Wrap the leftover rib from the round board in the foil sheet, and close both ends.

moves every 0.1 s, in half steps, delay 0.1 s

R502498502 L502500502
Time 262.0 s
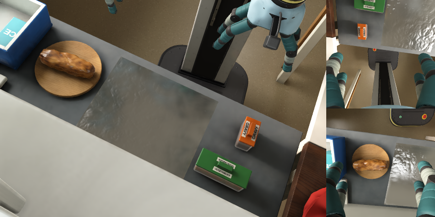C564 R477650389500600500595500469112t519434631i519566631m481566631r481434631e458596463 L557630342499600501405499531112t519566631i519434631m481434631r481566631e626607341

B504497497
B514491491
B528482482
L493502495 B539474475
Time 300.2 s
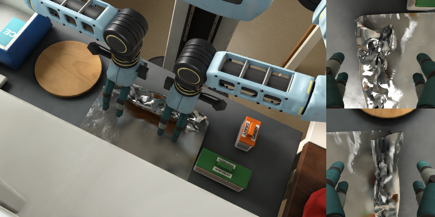C564 R497690353501600500543500590112t519436631i519564631m481564631r481435631e436644396 L531691337499600499458499409111t519564631i519436631m481436631r481564631e601620313

R489466471 L487464475
R492478481 L490478483
hold
L500496500
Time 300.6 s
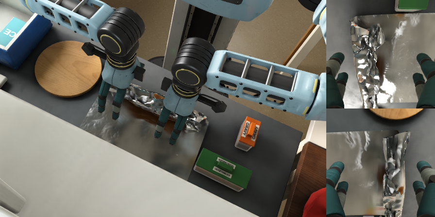C564 R496686349501600500543499590112t519436631i519564631m481564631r481435631e436641395 L529687333499600499458499409111t519564631i519436631m481436631r481564631e601619313

hold
hold
R492500485t500505500i500495500m500495500r500504500 L494500485t500495500i500505500m500505500r500495500
R484502466t500512500i500488500m500488500r500511500 L486502467t500488500i500512500m500512500r500488500
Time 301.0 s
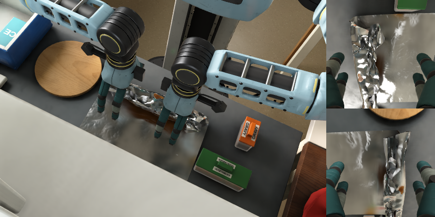C564 R496685349501600500543500590110t519437631i519563631m481563631r481436631e437641395 L529687333499600499458499409109t519562631i519437631m481437631r481563631e601619313

R476504444500498500500t500512500m500488500r500511500 L478506450t500488500i500512500m500512500r500488500
R470508433t500511500i500489500m500488500r500510500 L475508438500498500500t500488500i500512500m500511500r500489500
R466512429t500511500i500489500m500489500r500510500 L474512432t500488500i500511500m500511500r500489500
R466518429498496500500t500511500i500489500m500488500r500510500 L474516430498496502500t500488500i500512500m500511500r500489500
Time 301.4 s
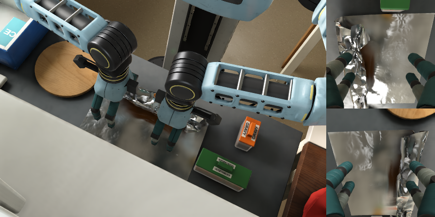C564 R492686340501600501542499591084t519451631i519551631m481550631r481448632e438641393 L526688325500600500458500409082t519548631i519450631m481449631r481551631e600619313

R468530429t500511500i500489500m500488500r500510500 L476528430498496502500t500488500i500512500m500511500r500489500
R470544431498496500500t500511500i500489500m500489500r500510500 L476540432498496502500t500495500i500511500m500511500r500489500
R473558441498496502500t500505500i500490500m500495500r500510500 L481552440498496500500t500495500i500505500m500509500r500495500
R478564452t500504500i500495500m500495500r500509500 L482558452t500497500i500505500m500505500r500495500
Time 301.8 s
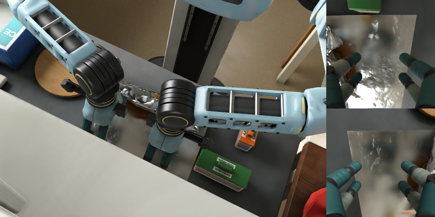C564 R486693327501600501540498591055t519465631i519536632m481536631r481461632e442642388 L521694313500600500460499408056t519536631i519464631m481464632r481537631e596623313

R486564467i500497500r500504500 L488562467t500498500i500502500r500498500
R492560481m500498499r500501499 L494558479t500495499i500509499m500507499r500491499
R497542492t500505499i500492499m500493499r500506499 L499540488t500498499i500503499m500504499r500497499
Rt500501500i500499500m500499500r500502500 L502522496t500499500i500500499m500501500r500499500
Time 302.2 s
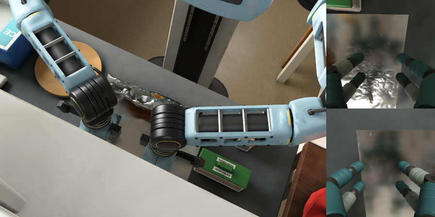C564 R484702323500600501540499592051t519467631i519534632m481533631r481465631e444644387 L520702308500600499461499408047t519532631i519469631m481468631r481532631e593627313

Rt500499500r500501500 Lt500502500i500497500m500498500
hold
Rm500502500 Lt500501500
hold
R500502502 L500502502
